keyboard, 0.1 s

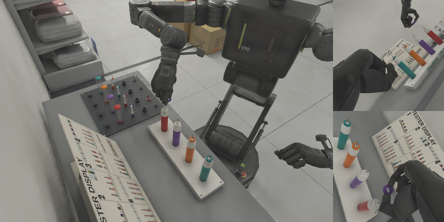R 13 531 570, -1 100 -1, -29 -1 -96, 8, tips 18 31 106, 18 62 107, 6 45 64, -10 42 57, -21 41 52. L 386 624 372, -79 61 -10, 62 77 -15, 0, tips 35 -65 102, 21 -42 64, 6 -40 64, -10 -38 59, -22 -37 55. Base. Camera 741, 1 72 70, 100 -2 0

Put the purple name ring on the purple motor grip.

R> d9 f1 s15 q3 x4
